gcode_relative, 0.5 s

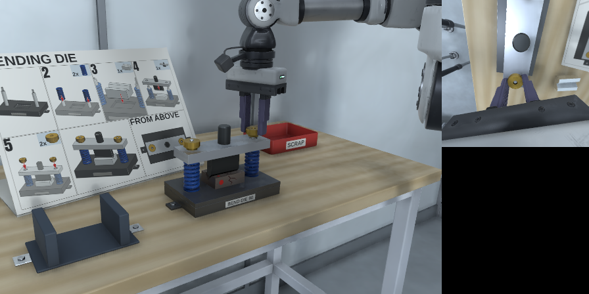R 613 36 850, 0 0 -100, 94 34 -1, 28. Base. Camera 1 537 1061, 78 -54 -31, -56 -83 2

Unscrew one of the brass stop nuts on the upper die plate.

G91 G1 X0.1 Y-0.1 Z1.1 A0.5 B-0.1 C59.3 S16.4
